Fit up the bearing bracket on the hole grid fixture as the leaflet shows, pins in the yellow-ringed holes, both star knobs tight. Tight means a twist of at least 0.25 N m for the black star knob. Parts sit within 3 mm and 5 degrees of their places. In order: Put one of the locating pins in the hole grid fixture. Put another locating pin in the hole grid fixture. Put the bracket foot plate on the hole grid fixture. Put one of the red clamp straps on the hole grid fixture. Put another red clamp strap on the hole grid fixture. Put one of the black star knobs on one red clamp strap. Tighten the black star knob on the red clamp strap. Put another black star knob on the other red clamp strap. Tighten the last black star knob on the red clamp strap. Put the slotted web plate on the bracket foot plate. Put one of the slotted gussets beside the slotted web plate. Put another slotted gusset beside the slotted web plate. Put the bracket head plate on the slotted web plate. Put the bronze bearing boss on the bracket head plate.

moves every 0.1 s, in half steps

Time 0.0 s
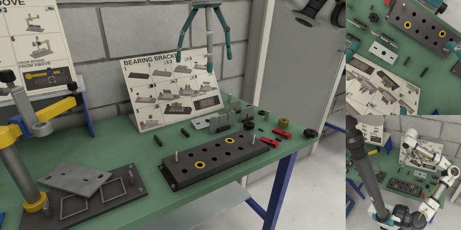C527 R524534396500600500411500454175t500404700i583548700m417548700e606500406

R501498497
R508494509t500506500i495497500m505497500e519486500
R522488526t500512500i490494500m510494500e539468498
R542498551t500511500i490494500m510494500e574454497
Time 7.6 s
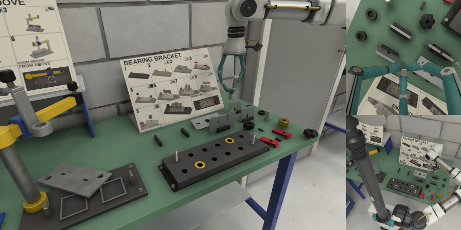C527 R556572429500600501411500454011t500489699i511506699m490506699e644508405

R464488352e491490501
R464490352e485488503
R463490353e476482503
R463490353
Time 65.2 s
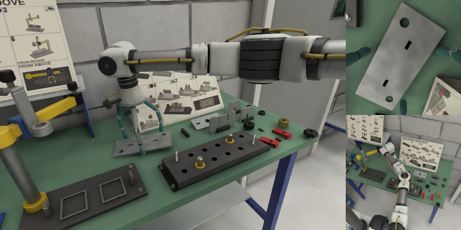C527 R469598390508600503489498599139t500424700i566538700m434538700e548524352

hold
R501508497
hold
R501502497i501501500
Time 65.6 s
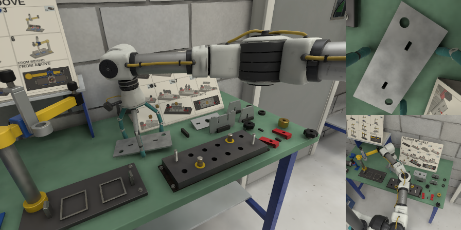C527 R469599390508600503489498599139t500424700i565537700m434538700e549525352

hold
hold
Rt500513500i501501500m512493500
Rt500518501i489494500
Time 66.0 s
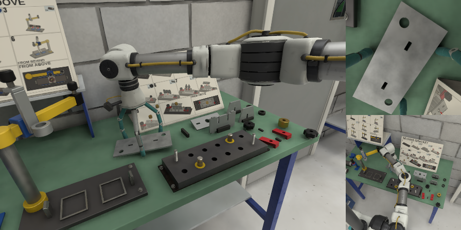C527 R469600390508600503489498599128t500432700i565538700m441534700e549526352

Rt500517501i487492501m510494500
Rt500519500m506496500
Rt500522500i492495501m509493500
Rt500522500m511490500
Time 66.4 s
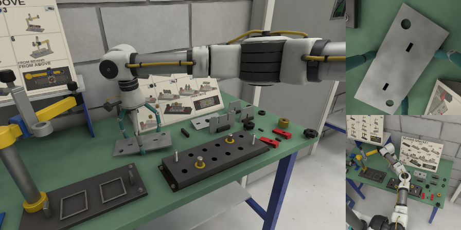C527 R469600390507600503489498599118t500438700i559536699m446535699e549526352

Rt500519500i493493501m512485500
Rm512481500
R502500499501502497500i494492501m512477500
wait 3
R502498496
R502496496
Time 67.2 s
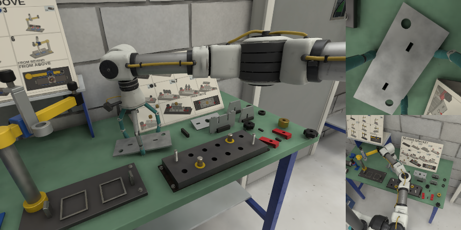C527 R469600390507600503489498599116t500437700i558536699m447533700e549526352

hold
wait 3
R503496498
R505494497
hold
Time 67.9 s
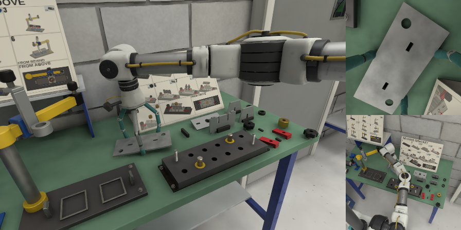C527 R469600390508600503489498599116t500437700i559536699m447533700e549526352

hold
hold
Rm501496499
Rm502494499
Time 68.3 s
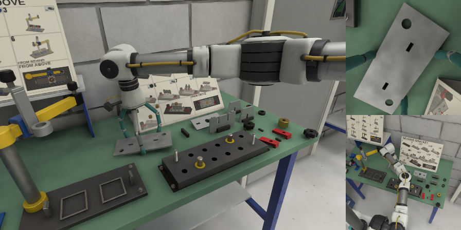C527 R469600390508600503490498599117t500437701i558536699m446533700e549526352

Rm504491499
Ri489488500m509485499
Rm511480500
Ri490488500m512476500
Ri493489500m512476499
Rt500520500i495490500m512476499
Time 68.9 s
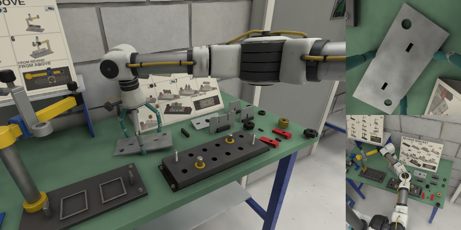C527 R469600390508600503490498599115t500436700i555536699m446531699e549526352

Ri496491501
hold
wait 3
R500492496
R500490496
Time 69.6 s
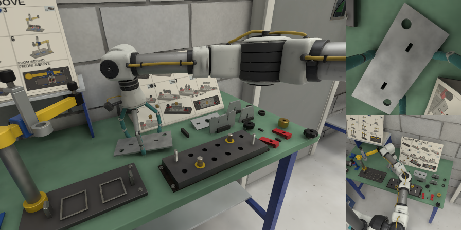C527 R469600390508600503490498599115t500436701i555536699m445530699e549526352

R500486496
R501482497
R502478496
R502476496
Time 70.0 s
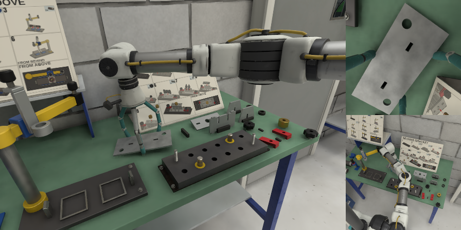C527 R469598390508600503490498599115t500435701i555536700m446529700e549525352

R502474496
R502472496
R501470494
R501472494
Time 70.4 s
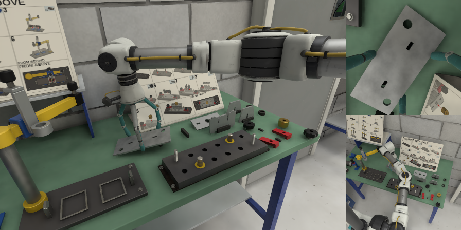C527 R469595390508600503490498599113t500436701i553535700m447529700e549524353

Rm504500500
R501486497i497497500m508501499
R501500497i498499500m503507500
Rm499503500
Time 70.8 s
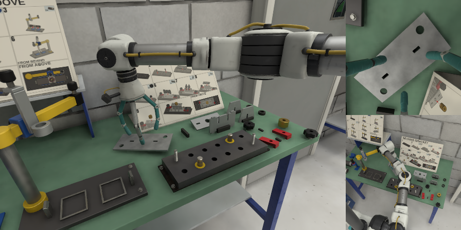C527 R469593390508600503490498599090t500457701i550526700m454529699e549522352

R501498497m496500500
hold
hold
hold
hold
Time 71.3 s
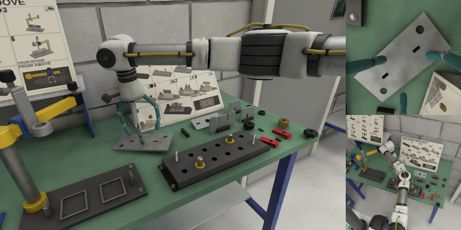C527 R469593390509600503490498599092t500457701i550526700m450529699e549522352

R503496498501510502500t500490499i497500499m504498500
R506494498503520501500t500484499i501503499m499501500
R508494502503528501500t500481499i507506500m493504500
R509494503503532501500t500483499i513508500m487507500
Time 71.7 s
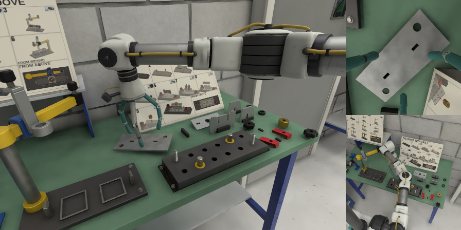C527 R470593391508600503499497600111t500438699i553531700m446531699e550522353

R509496503503534501500t500484500i514508500m486508500
R509500503504534500500t500489500i510506500m490506500
R506504501504530500500
R504510500502524499500
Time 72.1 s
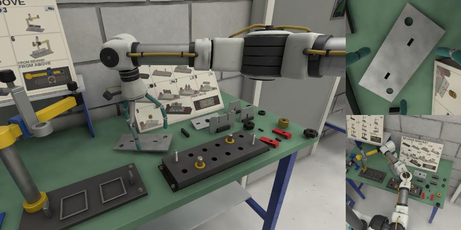C527 R471593392509600503516495599139t500424699i566538700m434538699e550523353

R501514497
R501516497500508500500
R501518497
R502520496
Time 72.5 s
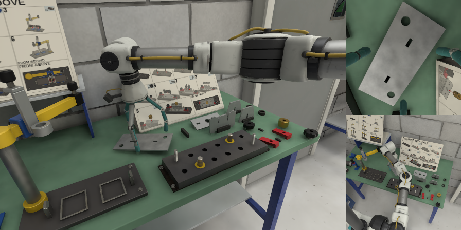C527 R471596392509600503521496598139t500424699i566538700m434538699e550525353

R502520496
R501520497
hold
R501506497
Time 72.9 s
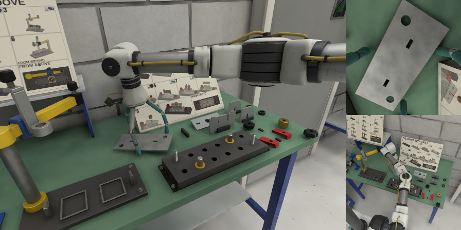C527 R471599392509600503521495598139t500424699i566538700m434538699e550526353

hold
hold
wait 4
R498498497
hold
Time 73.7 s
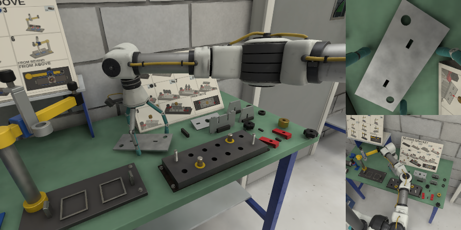C527 R471599392509600503521495598139t500424699i566538700m434538699e550527353

hold
hold
hold
Rt500513500i490494500m511494500
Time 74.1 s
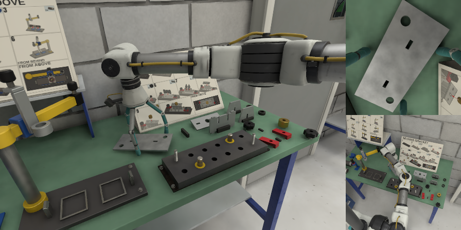C527 R471599392509600503521495598139t500424699i566538700m434538699e549527352

Rt500518501i489493500m512493500
Rt500517500i489494500m511494500
Rt500518500i491494500m508494500
Rt500521500i488491500m510491500
R502498499i487487500m512487500
Ri487483500m514483500
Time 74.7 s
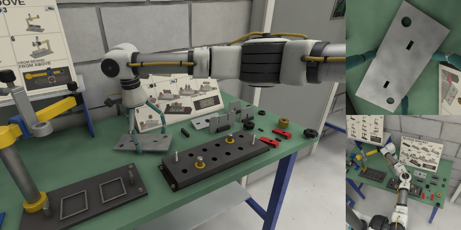C527 R471599391509600503521495598114t500437700i553534699m446534699e549527352

Ri488480500m514480500
Ri489477499m512478499
hold
hold
